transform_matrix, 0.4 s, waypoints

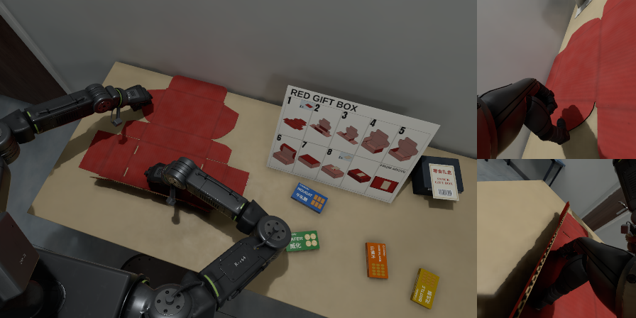R 410 -9 15, 1 1 -100, 13 99 1, 81, tips 13 -11 103, 18 87 105, 3 89 106, -10 90 102, -24 88 86. L 678 138 32, 25 2 -97, -65 74 -15, 4, tips 13 -15 91, 16 -27 66, 5 -37 62, -8 -34 55, -18 -33 50. Base. Camera 140 -334 1027, 38 9 -92, 24 -97 0
right matrix: -0.992 0.129 0.006 0.410 0.129 0.992 0.012 -0.009 -0.004 0.013 -1.000 0.015; gripper: 0.081; thumb: 0.013 -0.011 0.103; index: 0.018 0.087 0.105; middle: 0.003 0.089 0.106; ring: -0.010 0.090 0.102; little: -0.024 0.088 0.086
left matrix: -0.714 -0.653 0.254 0.678 -0.670 0.742 0.023 0.138 -0.203 -0.154 -0.967 0.032; gripper: 0.004; thumb: 0.013 -0.015 0.091; index: 0.016 -0.027 0.066; middle: 0.005 -0.037 0.062; ring: -0.008 -0.034 0.055; little: -0.018 -0.033 0.050
base: 0.000 0.000 0.000

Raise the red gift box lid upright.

right matrix: -0.996 0.089 -0.006 0.399 0.089 0.996 -0.014 -0.002 0.005 -0.015 -1.000 0.015; thumb: 0.013 -0.010 0.103; index: 0.018 0.089 0.104; middle: 0.005 0.086 0.107; little: -0.024 0.088 0.085
left matrix: -0.716 -0.653 0.246 0.678 -0.669 0.743 0.021 0.138 -0.196 -0.150 -0.969 0.031; thumb: 0.013 -0.016 0.091; index: 0.017 -0.028 0.067; ring: -0.009 -0.034 0.055
